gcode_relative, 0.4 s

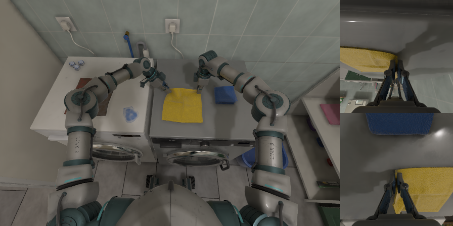R 648 -149 884, -1 1 -100, -100 0 1, 3. L 647 25 883, -2 -57 -82, 100 -1 -1, 4. Base. Head 2 61. Camera 123 2 1558, 48 2 -87, 3 -100 0

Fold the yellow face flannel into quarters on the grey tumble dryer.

T1 G91 G1 X10.0 Y0.2 Z-21.5 A0.0 B0.0 C0.0 S0.0
T2 G91 G1 X9.6 Y-0.7 Z-10.6 A0.0 B0.0 C0.0 S0.0
